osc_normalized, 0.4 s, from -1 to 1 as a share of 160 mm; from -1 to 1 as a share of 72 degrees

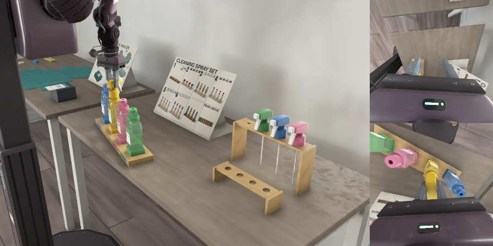R 313 33 235, 0 0 -100, -35 94 0, 23. L 477 349 344, 0 0 -100, 98 -19 0, 58. Base. Camera -349 -1273 679, 57 72 -40, 78 -62 0

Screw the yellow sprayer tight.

[-0.002, 0.007, -0.004, -0.001, 0.001, -0.299, 0.99, -0.002, 0.001, 0.001, 0.000, 0.000, 0.000, -0.05, 0.000, 0.000, 0.000]
